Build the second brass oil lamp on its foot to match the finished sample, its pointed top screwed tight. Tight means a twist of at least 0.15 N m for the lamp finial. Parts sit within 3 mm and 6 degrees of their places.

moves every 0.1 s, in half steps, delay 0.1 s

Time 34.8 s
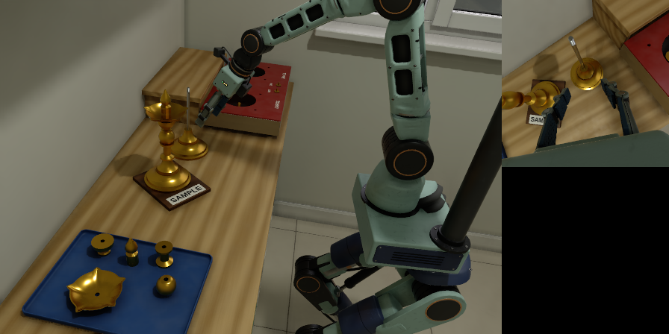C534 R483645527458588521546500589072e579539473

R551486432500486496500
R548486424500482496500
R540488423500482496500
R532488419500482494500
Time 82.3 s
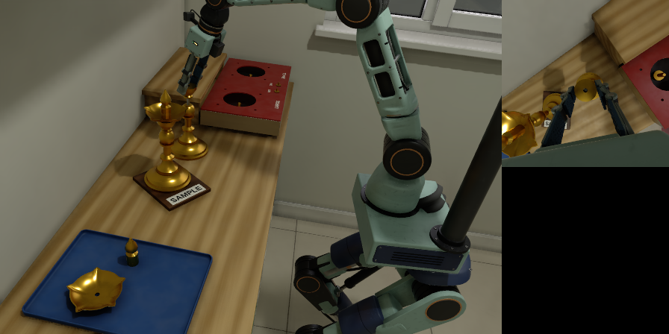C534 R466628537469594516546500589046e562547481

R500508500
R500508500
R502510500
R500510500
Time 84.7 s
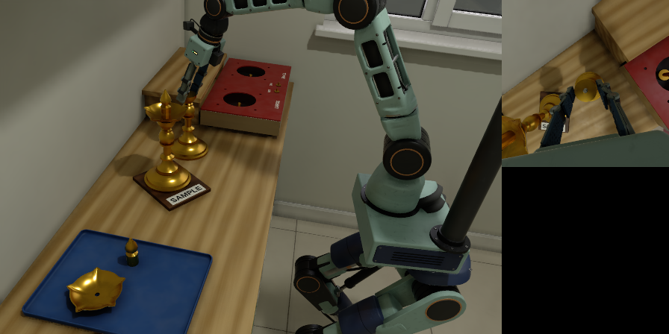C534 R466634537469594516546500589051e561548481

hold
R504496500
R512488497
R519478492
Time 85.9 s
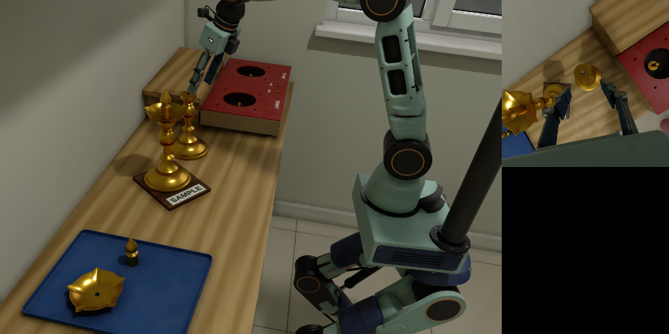C534 R476623532469594516546500589069e572542477

R502500500
R507500493
R515500487500500500503
R524500480
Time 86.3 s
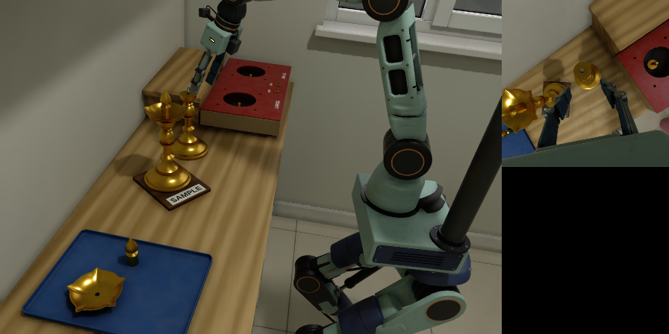C534 R477623531469594516546500589069e573541476

R534502473500500500505
R539500461
R544498448500500500503
R545500438500496500500
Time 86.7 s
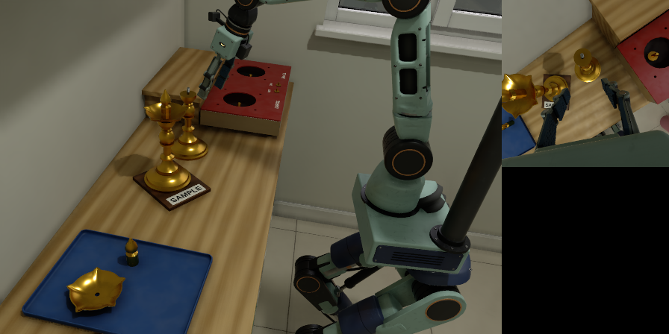C534 R483623525469594516546500589075e581538473

R542504428500490498504
R536506421500484498500
R527504418500482498504
R521506410498480498500
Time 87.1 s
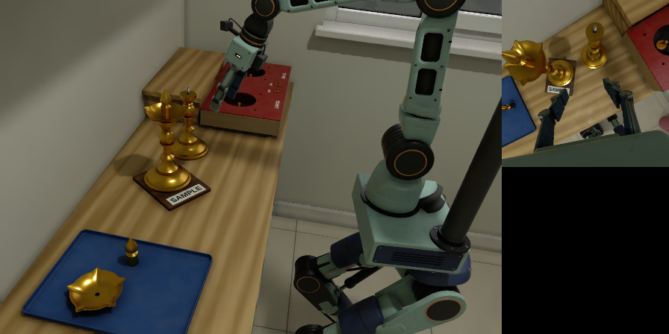C534 R492623510468594515540500592082e595536469

R515510409498480498503
R507510409498482500500
R497510410498482500504
R489508411500480498500
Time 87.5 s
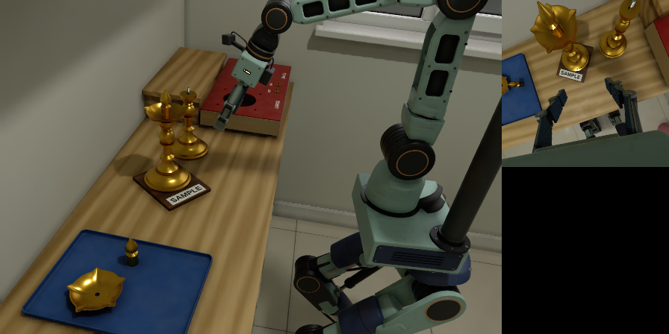C534 R496625487466594509525500597091e603535467

R483508411500480498503
R481508413498480500500
R477510414498480500504
R475510416498480500500
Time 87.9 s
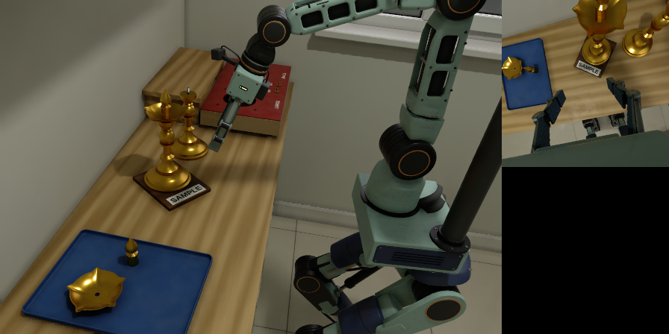C534 R492627467465594504510500600098e601535467

R475512418498480500504
R475512418498480500500
R473512414500480500503
R471514414500482502500
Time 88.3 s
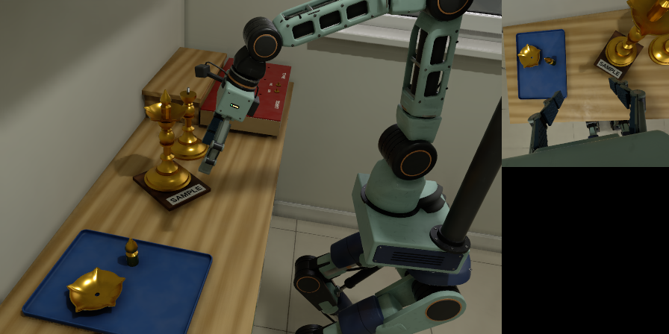C534 R486630449466594498495500600107e594536465

R471514416498482502504
R467514416498480500500
R463516419500480500504
R459518421500480500500
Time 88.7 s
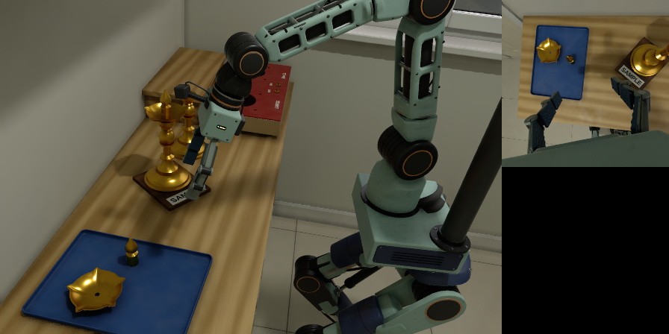C534 R479633430466594494480500598114e583538461

R456520423498480502503
R450526430498480502500
R446530434498480502504
R443536444498482500500
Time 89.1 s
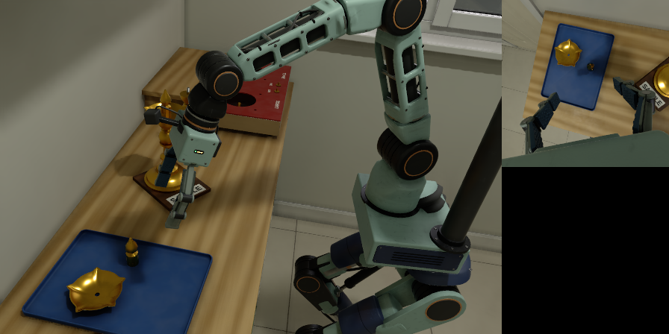C534 R468638414468594489466499594121e569543456

R440540449498480500500
R434542455498480502500
R434542459498482502500
R439548461498484502500
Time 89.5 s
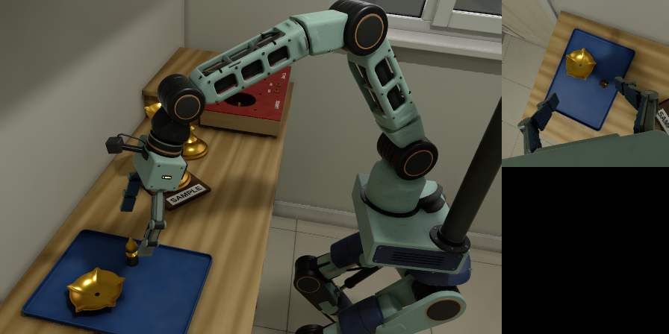C534 R455647403470594484452500588123e553552452

R443556463500488502505
R449560468500494502500
R455568470
R464568479498500502497
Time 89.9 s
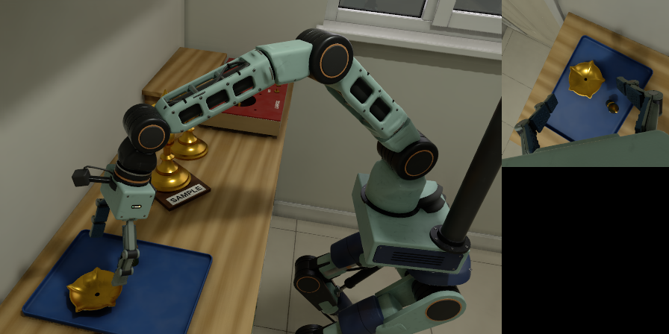C534 R443660395472594482445500584128e539566447

R475560484
R483552489
R485544491
R490532495
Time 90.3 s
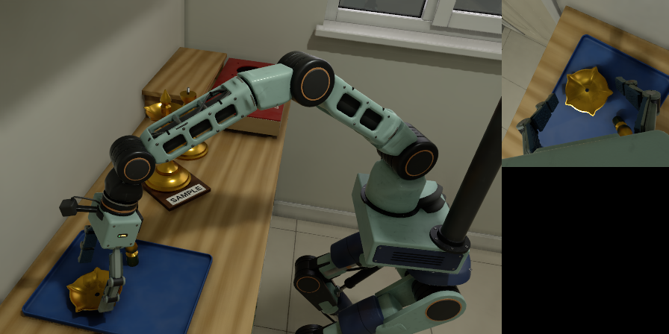C534 R437673392472594481445500584125e532576443

R492522497
R496510498
hold
hold
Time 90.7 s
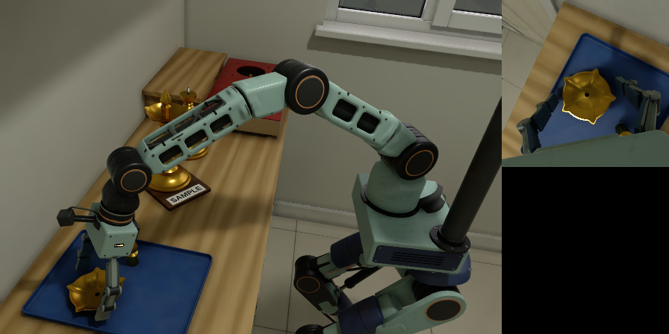C534 R436677391471594481445500584125e530580442

hold
R500500500500500500488
hold
hold
hold
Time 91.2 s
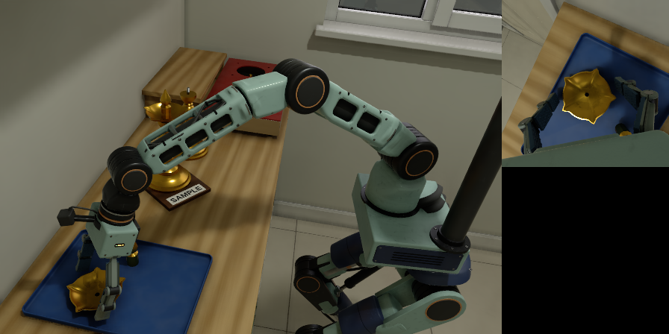C534 R436677391471594481445500584123e530580442

R500500500500500500460
R500500500500500500460
R500500500500500500460
R502500500500500500490
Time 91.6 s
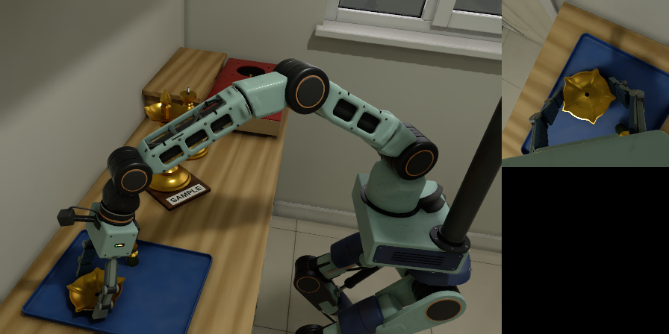C534 R436677391471594481445500584100e530580442

R500500500500500500490
R500500500500500500490
hold
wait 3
R500490500
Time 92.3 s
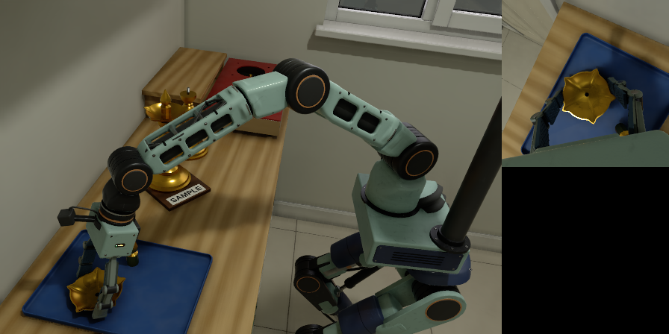C534 R436676391471594481445500584100e530580442

R500480500
R502466500
R502458500
R502446500
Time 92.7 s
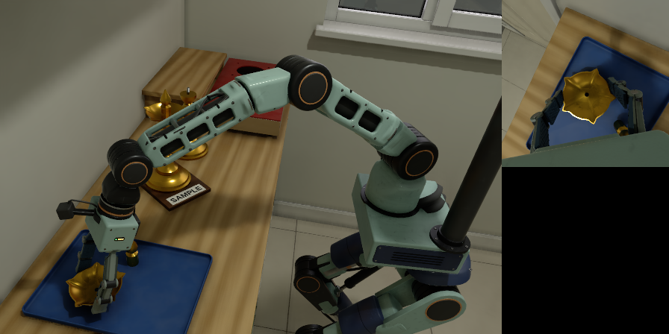C534 R436671391471594481445500584100e531578442

R502436500
R504426502500502500500
R506418504500504500500
R513420513500510500500
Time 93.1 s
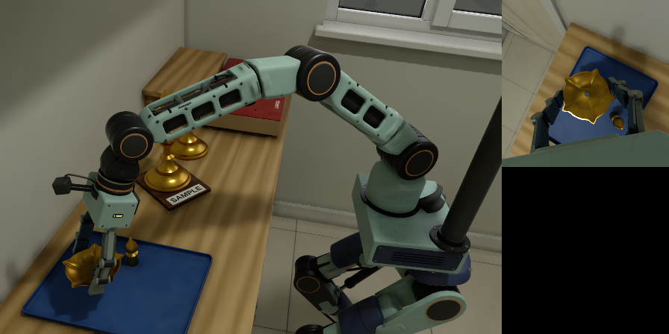C534 R437657391470594481446500584100e534573443

R522426524500516500500
R533436539500520500500
R540450551500520500500
R547462560500518498500
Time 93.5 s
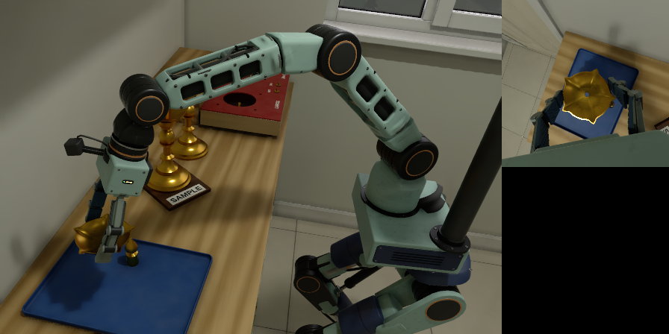C534 R441643396468593484456500590100e542563445

R553468564502518498500
R553474564502520498500
R553476562502520498500
R551476562502518498500
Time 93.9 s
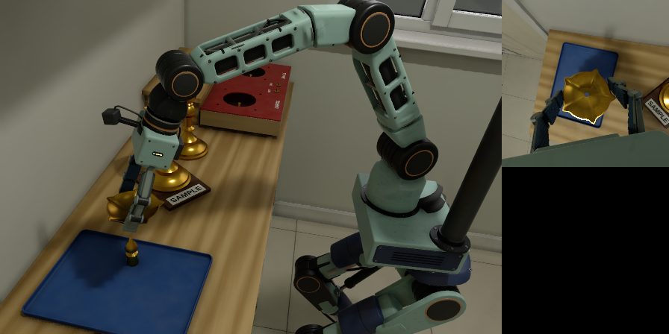C534 R453636410466593489469500595100e556551451

R551476562500520498500
R549476562500520498500
R547476564502520498500
R550476566502520498500
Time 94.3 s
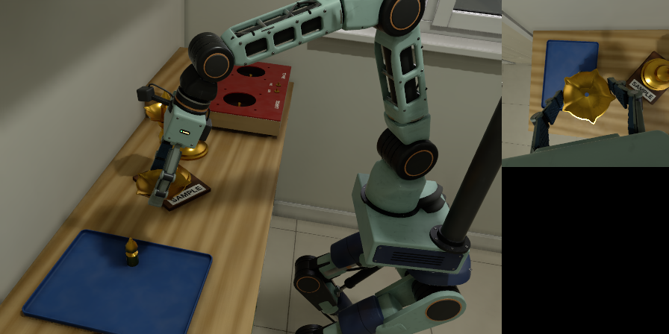C534 R465630425465594494486501599100e569543456

R553476564502520500500
R553476562500518500500
R553476564500518498500
R552474566500520498500
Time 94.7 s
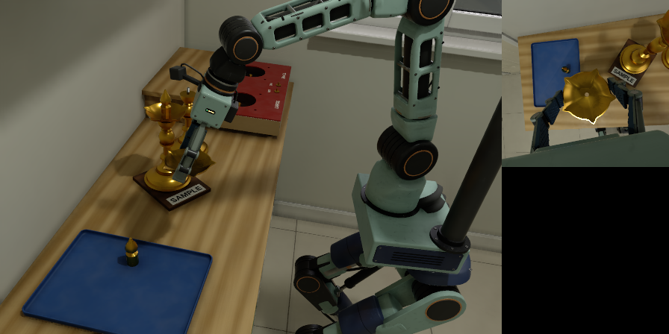C534 R477625439464593499500501600100e583538461

R548474566502520498500
R546474569502520498500
R542476569500520498500
R540478573500520498500
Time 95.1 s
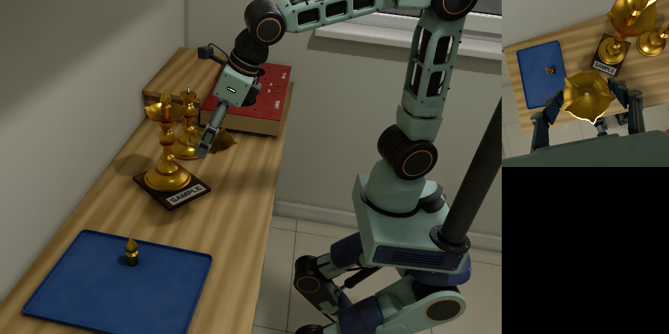C534 R488620454465594505516500599100e596536465

R536478575502520500500
R532480578502520500500
R528482576500518500500
R523482580500518498500
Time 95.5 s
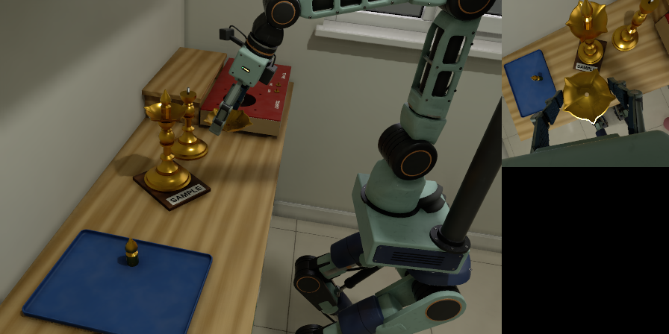C534 R496615471466594510530501595100e605535467

R517482583502520498500
R505486584502520500500
R495490585502520500500
R483496582500520500500
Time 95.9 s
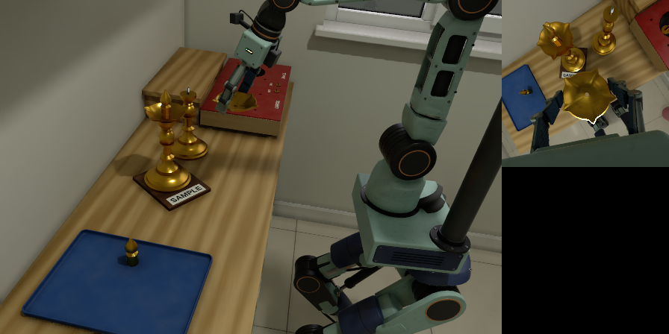C534 R499612489469594515544500590100e608535468

R472500579500520500500
R462502575502520500500
R456504572502520500500
R451506568502520502500
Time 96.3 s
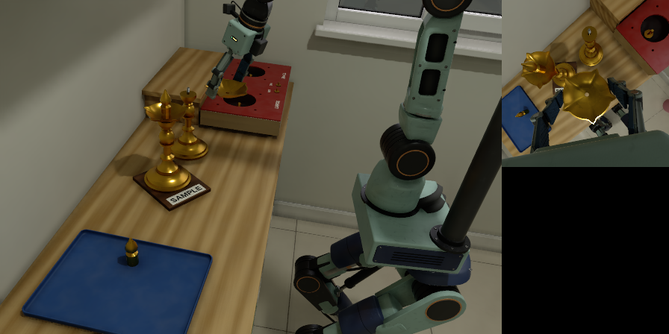C534 R492612506472594519557500582100e597536468

R447508565502518502500
R445508563502518502500
R445508561500518502500
R445510561500514502500
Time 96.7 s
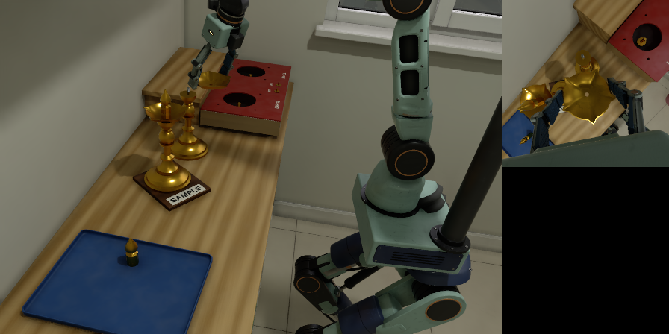C534 R482614519475594523567500574100e580539471

R445510563
R448512554
R456512548
R467518535
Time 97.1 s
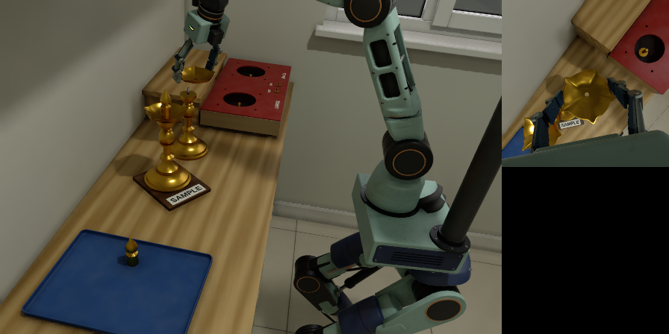C534 R469617534476594524572500570100e565545476

R478524522
R489524511
R496520502
R500510498
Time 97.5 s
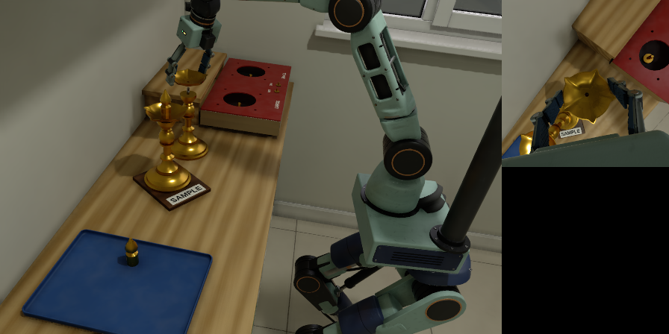C534 R464622539476594525572500570100e558549479

hold
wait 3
R500502502
hold
R500502502
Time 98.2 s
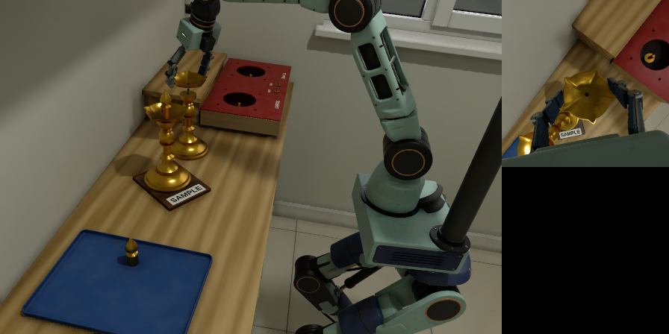C534 R464623538476594525572500570100e558549479

R500502500
R500502500
R500502500
R500502500
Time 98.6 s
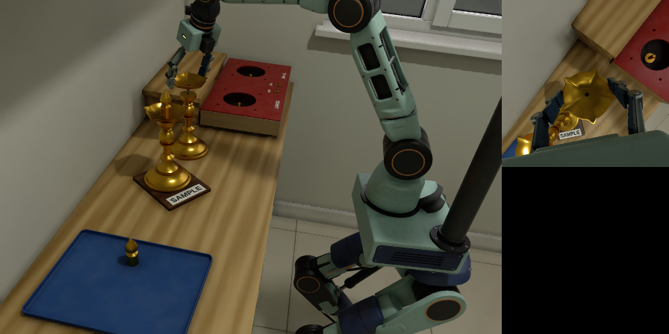C534 R464624539476594525572500570100e558549479

R500504500
R500504500
R500504500
R500504500
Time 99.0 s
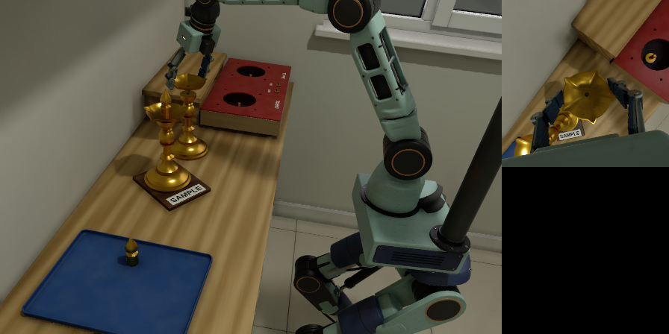C534 R464625539476594525572500570100e558549479

R500506500
R502506500
R502506500
R500506500
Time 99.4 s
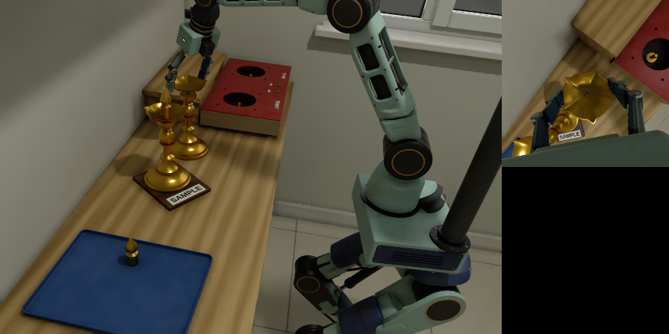C534 R464626539476594525572500570100e557549479

R500506500
R500506500
R500504500500502500500
R500504498
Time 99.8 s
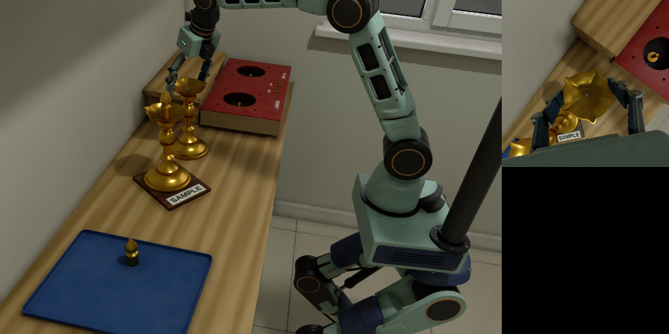C534 R464628539476594525572500570100e557549479

R500504498
R502504500
hold
R500502500
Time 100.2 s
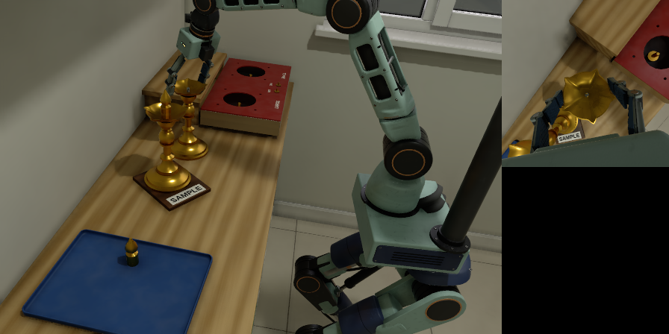C534 R464629539476594525572500569100e557550479

R500502500
R500504500
hold
R500500500
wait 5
R500500500500500500526
hold
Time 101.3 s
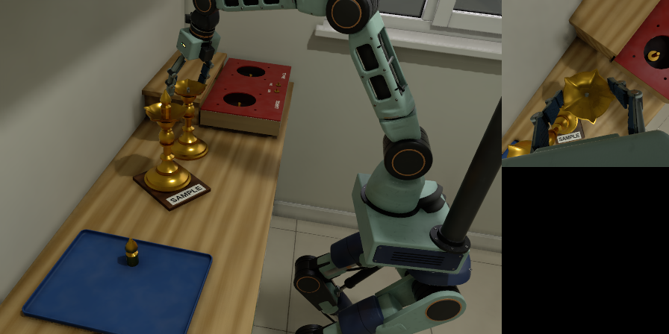C534 R464629539476594525572500569100e557550479

hold
hold
hold
hold
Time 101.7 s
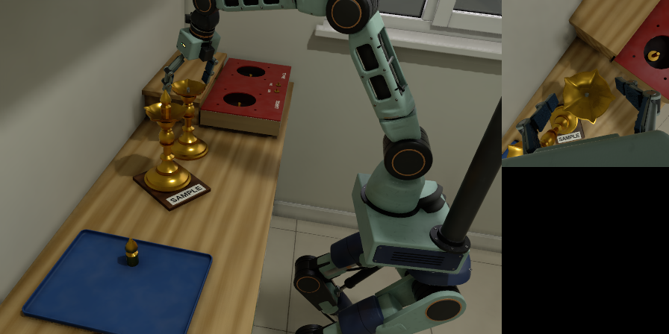C534 R464629539476594525572500569126e557550479

R500498500
R504488498
R505478494
R509464491
R511456489
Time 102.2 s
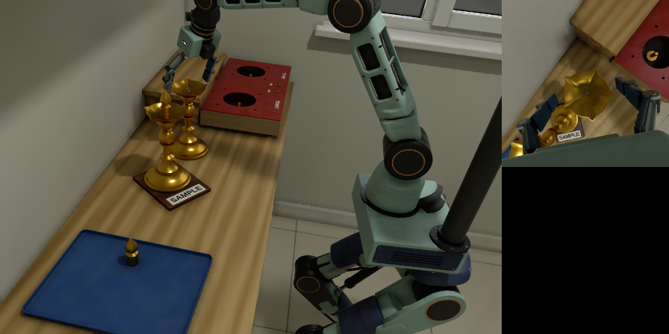C534 R465627538476594525572500569126e558549479

R515454487
R513458487
R509466489
R505476492
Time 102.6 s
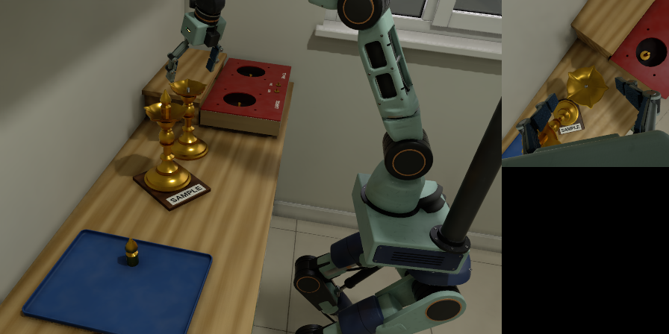C534 R467619536476594525572500569126e562546477

R504488496
hold
hold
hold
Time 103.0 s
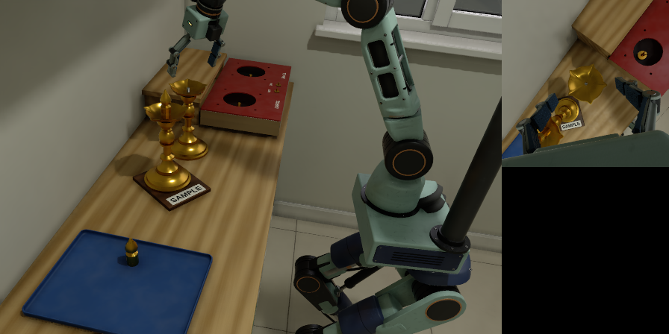C534 R469614534476594525572500569126e563546477

R505498494
R513496485500500500503
R522496478
R530496471500500500491
R535494463
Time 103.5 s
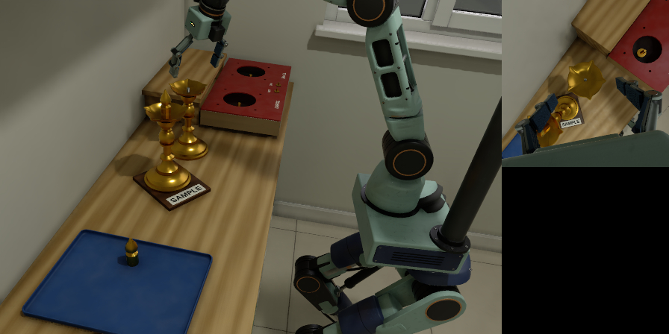C534 R471614532476594525572500569129e567544475

R540492455500498500479
R546492446498496496500
R549494436498494494488
R546496428496492494500
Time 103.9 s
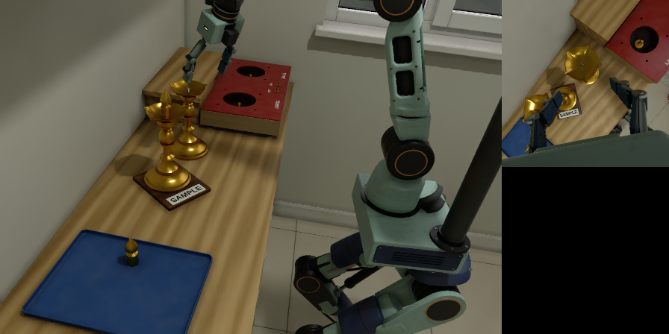C534 R480612522476594525571500570108e578539471

R544496424495490492487
R536500421495490492500
R523506416495490492487
R515510414495490492500
